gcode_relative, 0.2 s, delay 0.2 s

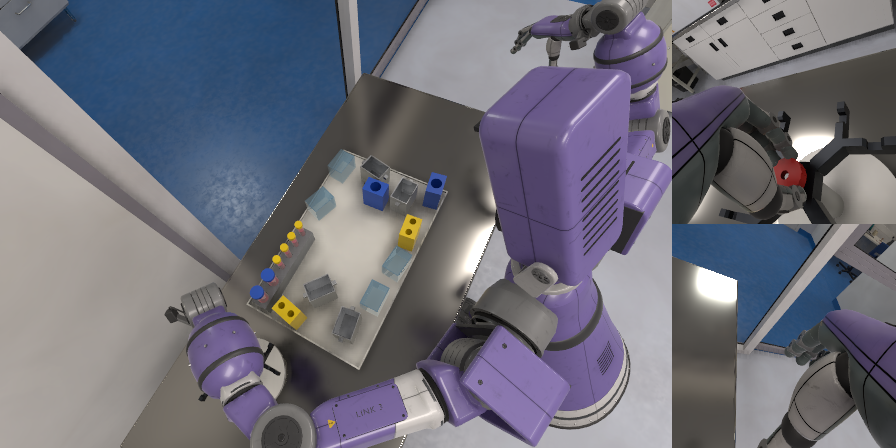R 323 -517 283, 0 0 -100, 96 -27 0, 96, tips 15 -12 123, 21 106 124, 4 106 125, -12 107 122. L 430 495 146, 0 0 -100, 72 -70 0, 24, tips 16 -27 124, 24 -64 125, 6 -67 125, -10 -40 61. Base. Camera 150 319 1030, 34 -25 -91, -76 -65 -11

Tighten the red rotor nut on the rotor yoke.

T2 G91 G1 X0.1 Y-0.5 Z0.1 A0.0 B0.1 C-25.0 S9.0
T2 M100 (thumb) 0.2 -1.9 -1.0
T2 M100 (index) 0.1 1.1 0.1
T2 M100 (middle) -0.3 1.4 -0.1
